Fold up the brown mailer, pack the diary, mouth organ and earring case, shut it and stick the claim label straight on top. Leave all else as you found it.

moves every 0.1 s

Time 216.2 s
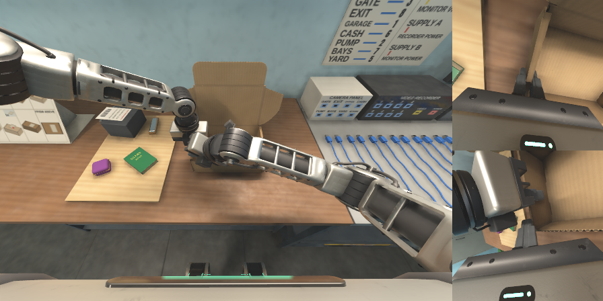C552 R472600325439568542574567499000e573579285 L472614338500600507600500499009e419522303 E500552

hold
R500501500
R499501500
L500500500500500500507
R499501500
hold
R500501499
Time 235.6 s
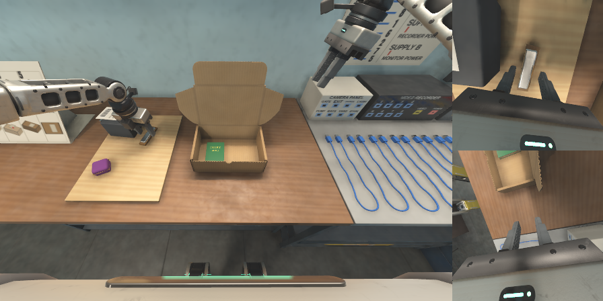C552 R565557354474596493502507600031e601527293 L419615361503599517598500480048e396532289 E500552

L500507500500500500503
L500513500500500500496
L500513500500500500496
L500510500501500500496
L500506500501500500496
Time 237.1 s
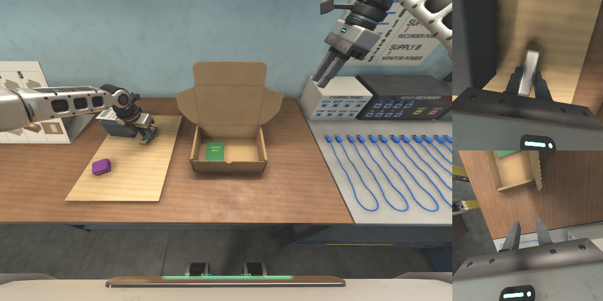C552 R565557354474596493502507600031e601527293 L419620361503599517598500480027e397535290 E500552

L500502500500500500496
hold
L500502500500500500496
L500502500500500500505
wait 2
L500485500
L500468500e493480495
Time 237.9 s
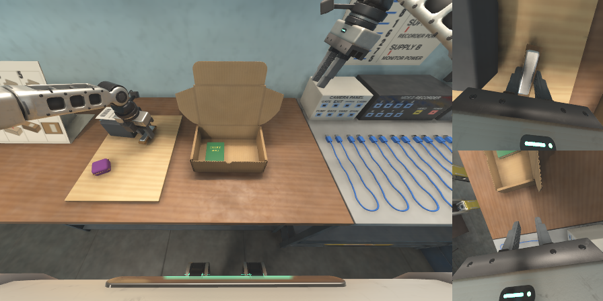C552 R565557354474596493502507600031e601527293 L419616361503599517598500480026e397534289 E500552

L501458500
L502460497500501500500
L509468489500504500500
L517476480500506500500
L523486474499507500500
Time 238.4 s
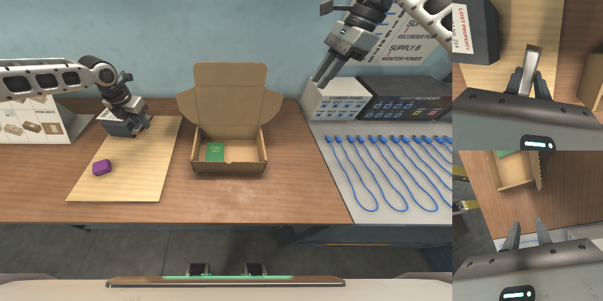C552 R565557354474596493502507600031e601527293 L425599355504598517596500473026e391525284 E500552

L526495471499507500500
L527500471500508500500e494494492
L527501472500507499500e496494495
L531500476499505499500
L536500482
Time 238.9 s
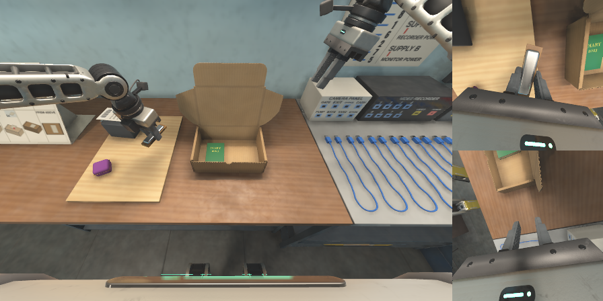C552 R565557354474596493502507600031e601527293 L441599340507598516592500462026e389522282 E500552

L540501490500498500500
L540500497500494500500
L540500499500493500500e527496523
L540499500500493500500
L540499501500493500500
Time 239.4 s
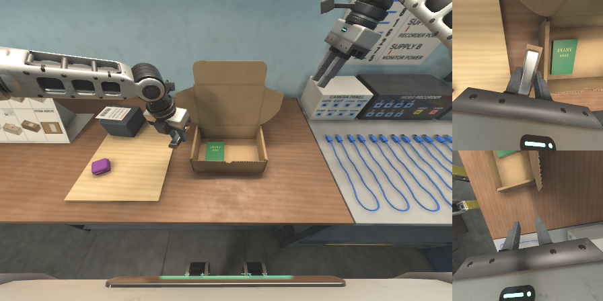C552 R565556354474596493502507600031e601527293 L461597338505599517596500471026e401520292 E500552

L540500501500493499500
L540501500500493499500
L540500500500493500500
L540500501500493500500e537499516
L540500501500493500500
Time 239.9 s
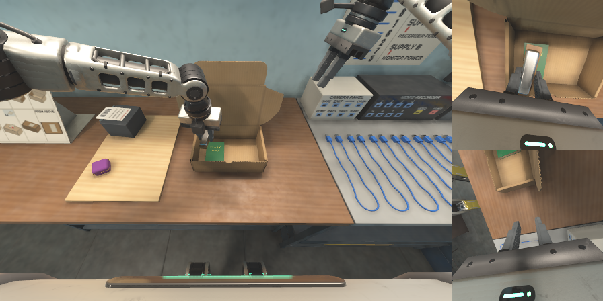C552 R565556354474596493502507600031e601527293 L486598339502599517599500486026e419521302 E500552

L539499501501493500500
L539501500500493500500
L537506501500494500500
L532513501500495500500
L520524501501497499500e524513503
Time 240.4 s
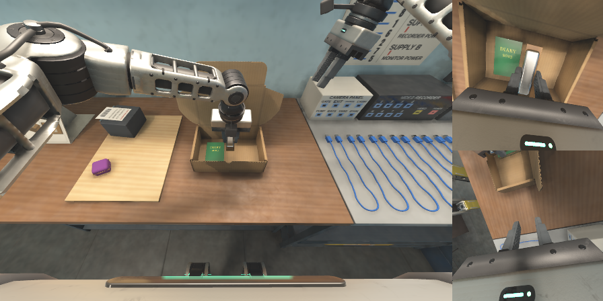C552 R565557354474596493502507600031e601527293 L505602339500599517600500498026e439525307 E500552

L507535500501499499500
L500540500
L500538499500500500500
L500527500
L500515500
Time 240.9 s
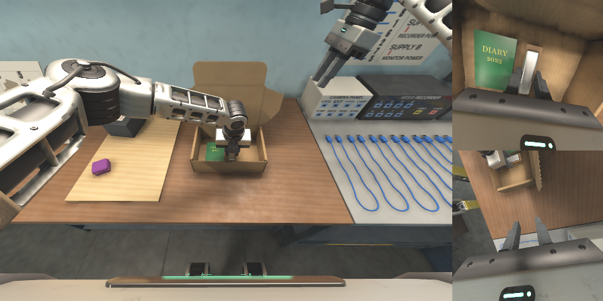C552 R565557354474596493502507600031e601527293 L506620339500599517600500499026e444536307 E500552

L500508500
L500505500
hold
L500500500
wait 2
L500500500500500500514
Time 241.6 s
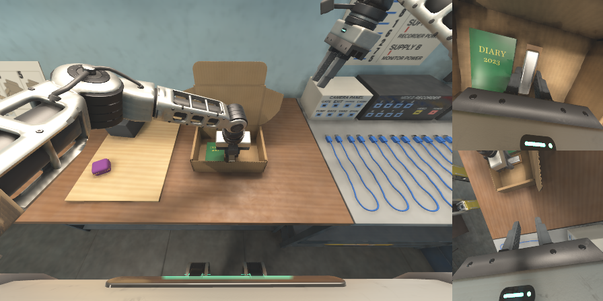C552 R565556354474596493502507600031e601527293 L506622339500598517600500498026e445537307 E500552

L500500500500500500511
hold
hold
L500489500
L500468500e495479502
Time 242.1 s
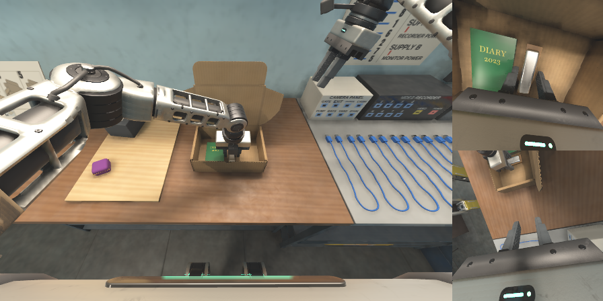C552 R565557354474596493502507600031e601527293 L506622339500599517600500498037e444536307 E500552

L500454501e493470502
L499452500
L490459498500498500503
L474470495499497500500
L461483494499496500506
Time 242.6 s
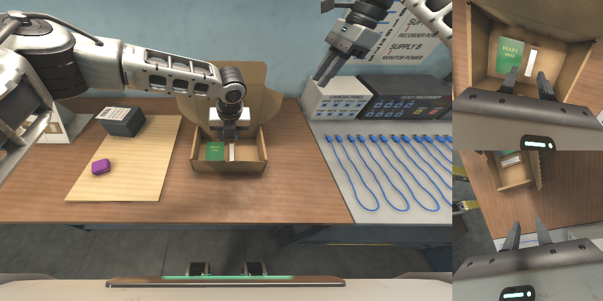C552 R565556354474596493502507600031e601527293 L501597338500598517600500501040e435522307 E500552

L454494494500494500500e459489491
L452499493500494500504e459491488
L452500492500494500500
L452501492499494501504
L451501493499494501500
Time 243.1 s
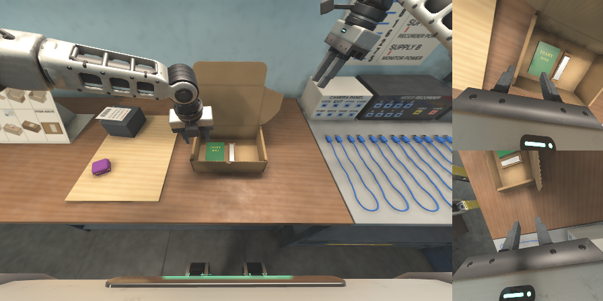C552 R565557354474596493502507600031e601527293 L477596334499598518599499511053e412519299 E500552

L451502494500495500504
L452502494500495500500e464498475
L452503493500494501504e468498474
L453503493500494501500e469502472
L453504493499494500503e471504471
